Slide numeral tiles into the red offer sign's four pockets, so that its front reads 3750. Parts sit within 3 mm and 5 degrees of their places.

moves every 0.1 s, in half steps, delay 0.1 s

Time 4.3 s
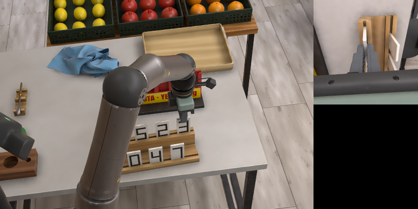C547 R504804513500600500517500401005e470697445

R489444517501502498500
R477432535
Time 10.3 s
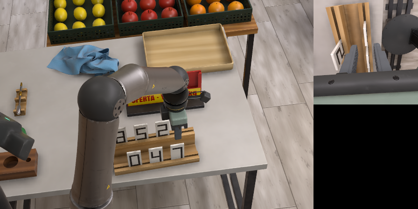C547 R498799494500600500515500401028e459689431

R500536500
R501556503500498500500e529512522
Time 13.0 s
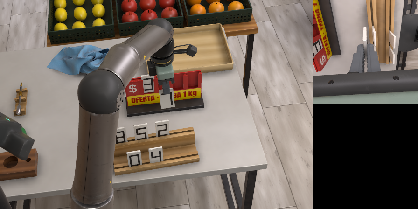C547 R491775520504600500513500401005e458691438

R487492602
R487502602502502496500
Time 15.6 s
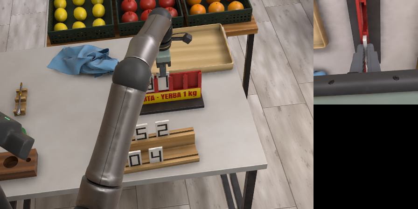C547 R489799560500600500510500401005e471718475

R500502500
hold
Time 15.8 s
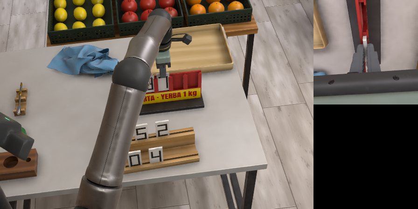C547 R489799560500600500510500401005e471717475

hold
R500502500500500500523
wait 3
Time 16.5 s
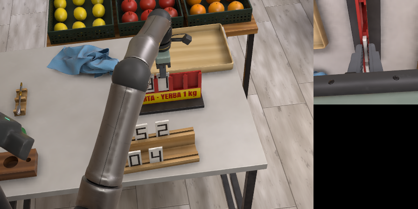C547 R489800560500600500510500401025e471717475

R500490500
R500470500
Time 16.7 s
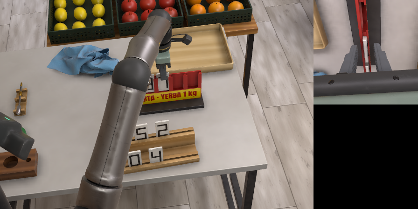C547 R489800560500600500510500401028e471717475

R494454481
R483450450
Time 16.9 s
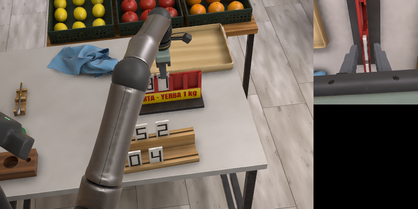C547 R489797560500600500510500401028e471717474

R474456425500498500500
R467472408
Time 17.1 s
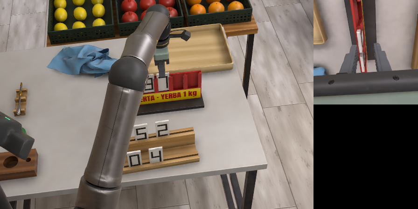C547 R487791555500600500510500401028e469711469

R464488400500498500500
R464496397500496500500
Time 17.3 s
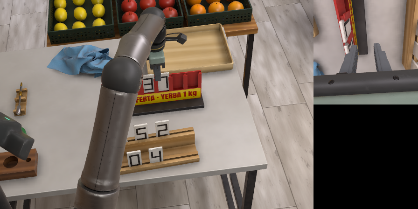C547 R483788546500600500511500401028e466703460

R464502397497496501500
R466510396497496501500
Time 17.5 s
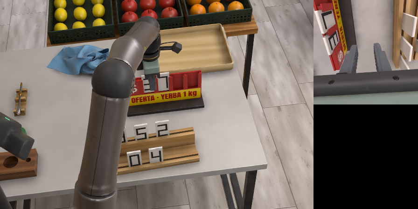C547 R479788534501600501513501401028e462697451

R466520401
R467532408
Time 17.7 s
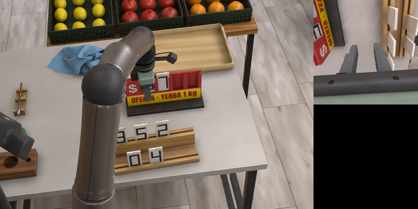C547 R475789523500600500514500401028e458692442

R475540431
R488540462500498500500
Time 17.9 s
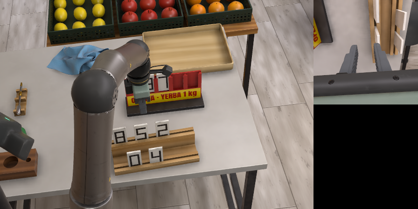C547 R471792513500600500515500401028e454690435

R496530486
hold
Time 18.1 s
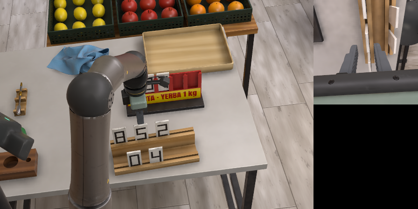C547 R470797508500600501515501401028e453689434

hold
hold
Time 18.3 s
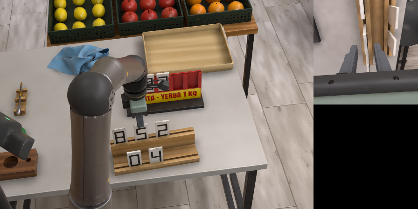C547 R469798508500600500515500401028e453689434

hold
R502514501497500501500
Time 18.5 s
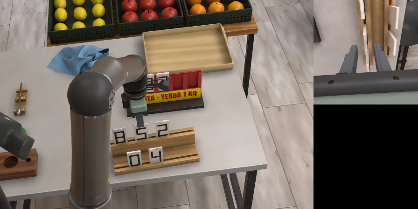C547 R470798508500600500515500401028e453689434

R502528501e518508516
R502532501
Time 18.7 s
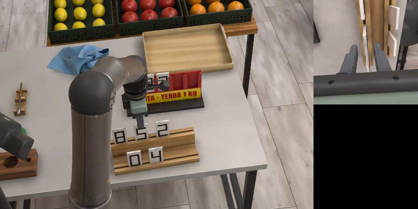C547 R470800508500600499516499401028e453689435

R500526500
R497516501
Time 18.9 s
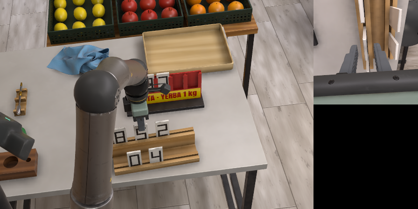C547 R470804508500600499515499401028e456690437

hold
hold
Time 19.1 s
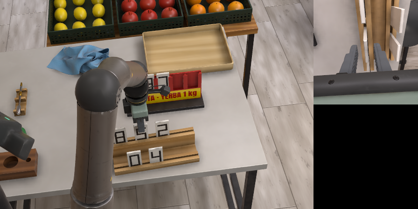C547 R470805508500600499515499401028e456691438

hold
R500500500500500500472
hold
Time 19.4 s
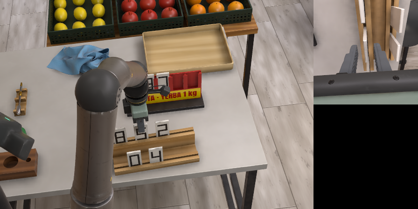C547 R470805508500600499515499401028e456691438

hold
hold
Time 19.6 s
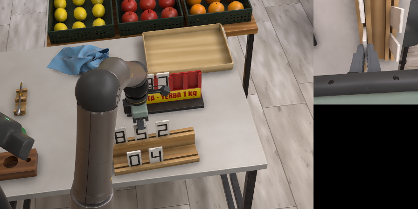C547 R470805508500600499515499401005e456691438

R500496500
R500482500
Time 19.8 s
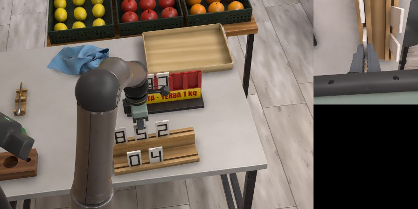C547 R470805508500600499515499401005e456691438

R503462504
R515442524
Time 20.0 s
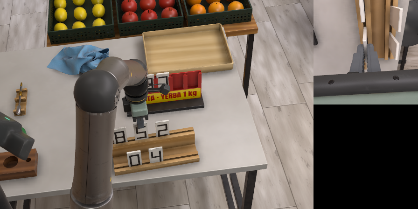C547 R470802508500600499515499401005e456690437

R528432546501502498500
R536436564499502497500
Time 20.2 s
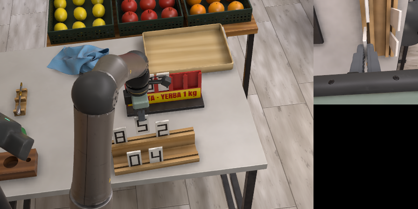C547 R472795511500600500515500401005e455690436

R542444574500502496500
R548454581500502496500
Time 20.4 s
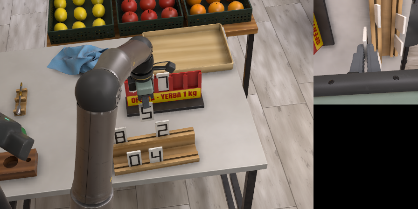C547 R476788519501600499514499401005e456691438

R547458586502502496500
R548462589503502495500
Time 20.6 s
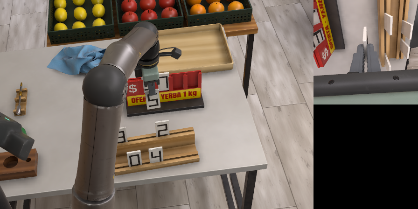C547 R482783528503600499514499401005e459693444

R550464590501504494500
R551470592501504494500
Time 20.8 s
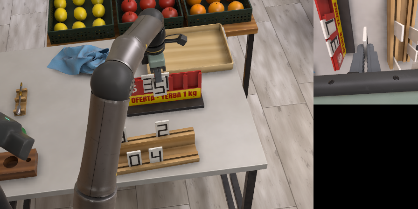C547 R487779537505600500512499401005e463697450

R550480594e535562579
R547494588502502496500e533568578
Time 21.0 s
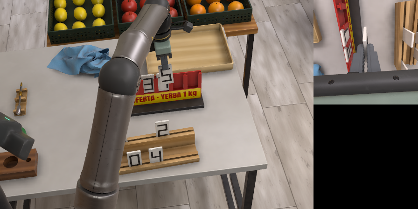C547 R493776548507600499511499401005e466703459

R541510576502502496500
R524524549
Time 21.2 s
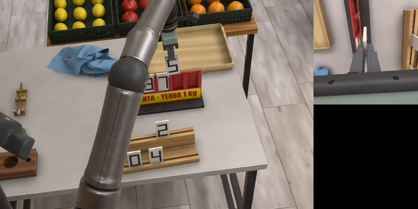C547 R498776557507600500510499401005e470710468

R511530522
R503518506
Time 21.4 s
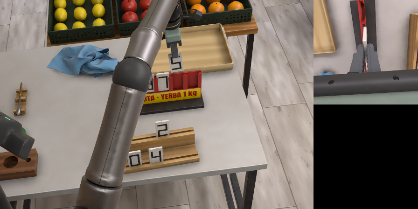C547 R500779561508600500510499401005e471716473

R500508500
hold
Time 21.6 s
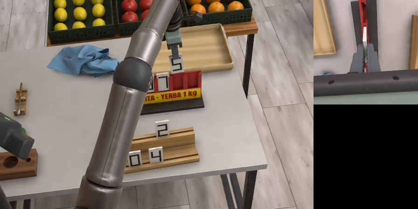C547 R500780562508600500510499401005e472717474

hold
R500506500
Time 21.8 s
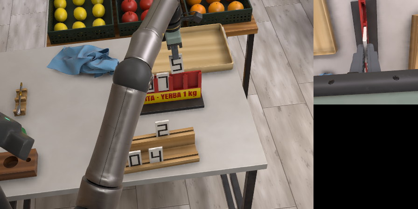C547 R500780561508600500510499401005e472717474

R501512503
R501514503
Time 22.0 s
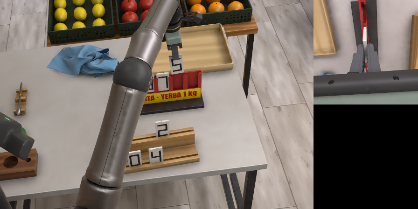C547 R500781561508600500510499401005e472717474

R500512504
R497510501
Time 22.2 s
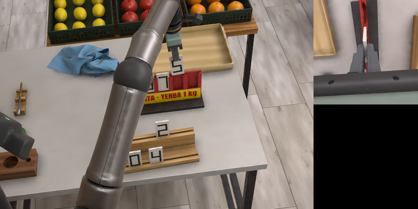C547 R501783562508600500510499401005e472718474

R497512501
R503518499501500507500
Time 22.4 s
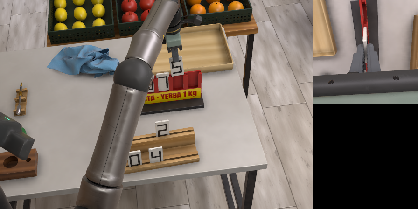C547 R500784562508600500510499401005e472718475

R507528499500500513500
R509544500501500512500
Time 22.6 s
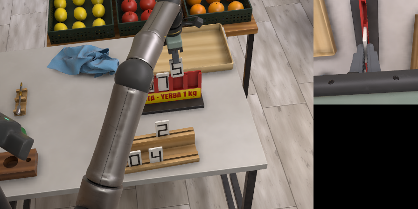C547 R501786562505600500510500401005e473718475

R504556500499500506500
R503552499
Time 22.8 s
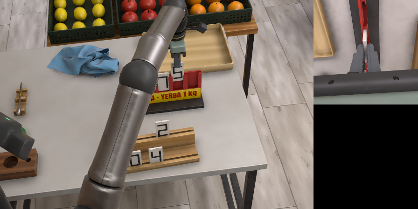C547 R502792562501600500510500401005e475720475

R500544500
R500526500502502501500
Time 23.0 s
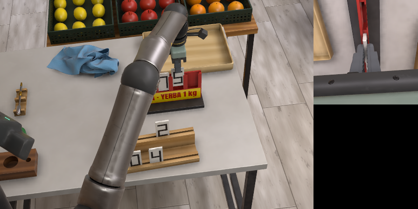C547 R502797562500600499510499401005e476722476

R500514500
R503506499
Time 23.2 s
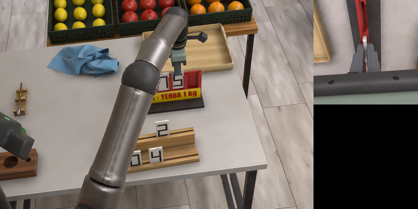C547 R502800562500600500510500400005e477723477

hold
hold
R500502500498500499523
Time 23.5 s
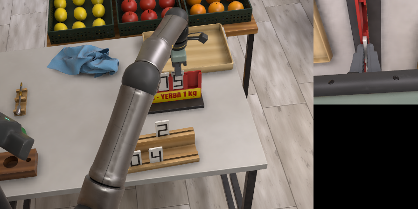C547 R502800562500600500510500400005e477723477

hold
hold
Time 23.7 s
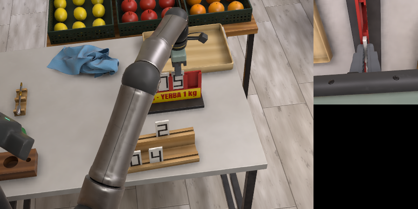C547 R502800562500600500510500400005e477723477

hold
hold
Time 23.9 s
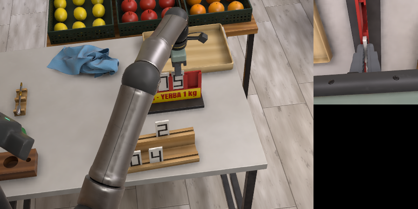C547 R502800562500600500510500400013e477723477

hold
R500490500
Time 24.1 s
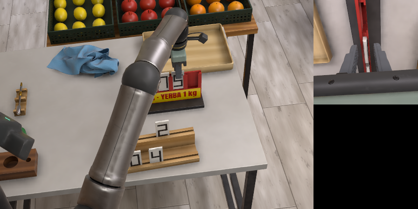C547 R502800562500600499510499400028e477723477

R500472500
R493456487
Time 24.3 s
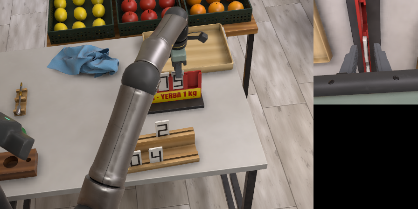C547 R502799562500600499510499400028e477723477

R482444466500498500500
R471444444e486436441
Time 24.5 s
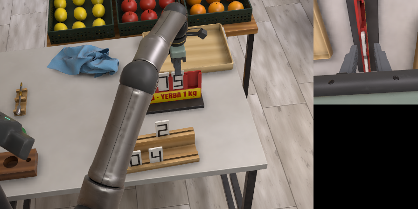C547 R501793560500600500510500400028e476721475

R462454426
R457468414500498500500
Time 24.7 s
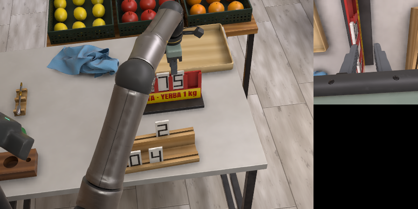C547 R497787553500600500510500401028e474713469

R454478411
R454486408499498502500
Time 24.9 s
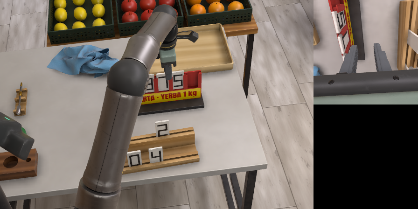C547 R492784543501600500511500401028e470705460

R454494406
R453498405500498500500
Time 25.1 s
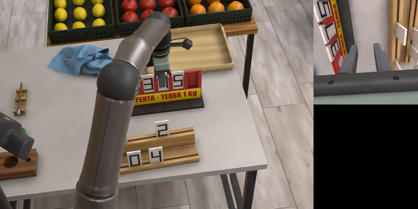C547 R487783533500600500512500401028e466698451

R452502407
R451506409497498501500
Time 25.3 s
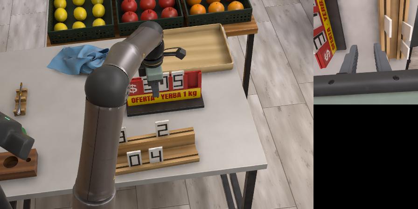C547 R481783523501600501513501401028e461693443

R454510411497496501500
R455516409
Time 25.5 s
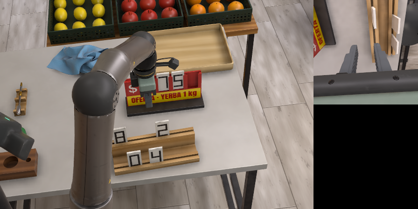C547 R476784513500600500514500401028e455690435

R455522409
R460532418
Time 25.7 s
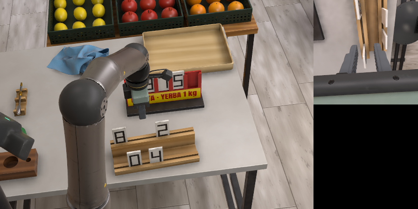C547 R471786503501600500514500401028e450687427

R465544430499498502500
R477548449
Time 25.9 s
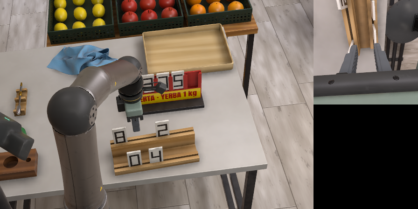C547 R466790494501600500515500401028e445686420

R488542476
R495528493
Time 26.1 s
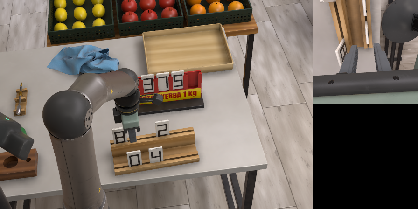C547 R464796489500600500515500401028e443686417

R498512499
R500502500
